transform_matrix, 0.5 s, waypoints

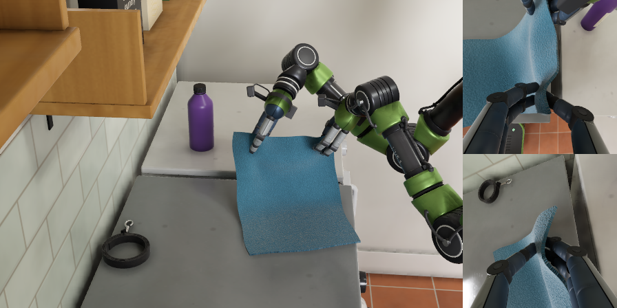R 657 -232 146, 45 22 -87, -1 -97 -26, 0, tips 0 -10 147, 12 7 148, -12 7 148. L 496 -244 148, 50 -13 -85, -3 -99 13, 0, tips 0 6 143, 12 -9 145, -12 -10 145. Camera 546 1277 970, 10 -87 -49, -99 -11 -1
right matrix: 0.894 -0.015 0.448 0.657 -0.129 -0.966 0.224 -0.232 0.430 -0.258 -0.865 0.146; gripper: 0.000; thumb: 0.000 -0.010 0.147; index: 0.012 0.007 0.148; middle: -0.012 0.007 0.148
left matrix: 0.862 -0.035 0.505 0.496 0.034 -0.991 -0.127 -0.244 0.505 0.127 -0.854 0.148; gripper: 0.000; thumb: 0.000 0.006 0.143; index: 0.012 -0.009 0.145; middle: -0.012 -0.010 0.145

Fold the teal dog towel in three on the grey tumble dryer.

right matrix: 0.896 -0.006 0.444 0.657 -0.119 -0.967 0.226 -0.230 0.428 -0.255 -0.867 0.145; thumb: 0.000 0.007 0.139; index: 0.012 -0.006 0.142; middle: -0.012 -0.006 0.142
left matrix: 0.885 -0.043 0.464 0.496 0.057 -0.978 -0.199 -0.243 0.463 0.202 -0.863 0.145; thumb: 0.000 -0.001 0.140; index: 0.012 -0.003 0.142; middle: -0.012 -0.002 0.142
